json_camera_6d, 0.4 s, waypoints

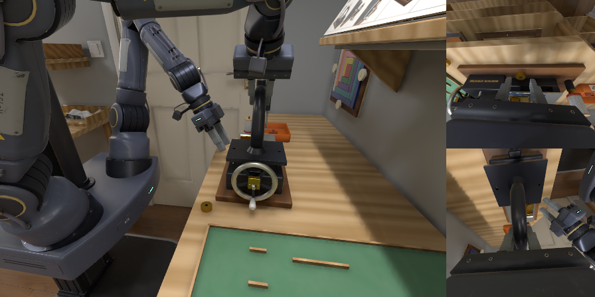R 87 -118 480, 9 56 83, -99 -6 15, 25. L 2 -14 625, 49 84 24, 30 -42 86, 39. Base. Camera 335, -1 -90 -44
{"right": {"position": [0.087, -0.118, 0.480], "rotation": [-0.138, 0.828, -0.543, -0.986, -0.063, 0.155], "gripper": 0.025}, "left": {"position": [0.002, -0.014, 0.625], "rotation": [-0.820, 0.346, 0.455, 0.299, -0.420, 0.857], "gripper": 0.039}, "base": [0.000, 0.000, 0.000]}

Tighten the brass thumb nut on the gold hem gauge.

{"right": {"position": [0.086, -0.108, 0.483], "rotation": [-0.137, 0.831, -0.538, -0.986, -0.061, 0.157], "gripper": 0.000}, "left": {"position": [0.002, -0.013, 0.626], "rotation": [-0.822, 0.348, 0.451, 0.292, -0.422, 0.858], "gripper": 0.039}, "base": [0.000, 0.000, 0.000]}
